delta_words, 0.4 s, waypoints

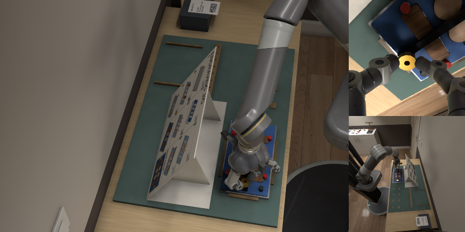R 152 1412 869, 1 100 0, 79 -1 61, 21, tips 0 -23 175, 30 99 175, 0 22 178, -30 99 175. Base. Camera 1487, -3 78 62, 100 4 0

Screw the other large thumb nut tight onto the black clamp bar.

R down 7 close 15t500508497i500500500m500487496r500500500
